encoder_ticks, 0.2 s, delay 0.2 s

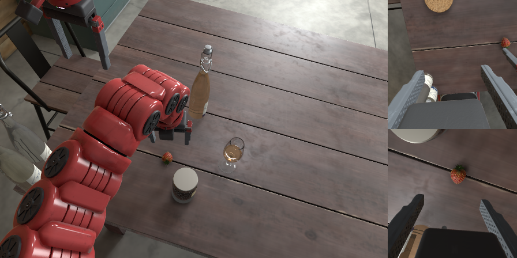R joints 46 11 -36 15 -56 -34 151, 641 -200 111, 16 0 -99, -23 97 -4, 80. L joints 19 33 -23 5 6 -38 30, 666 2 309, 0 0 -100, 0 -100 0, 80. Torso joints 731. Camera 311 -308 713, 54 8 -84, 28 -96 9
2572,2171,1636,2219,1405,1666,3770,80,2260,2419,1782,2102,2118,1615,2394,80,731

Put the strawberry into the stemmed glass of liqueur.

2487,2143,1650,2261,1366,1666,3805,80,2260,2419,1782,2101,2118,1616,2393,80,731
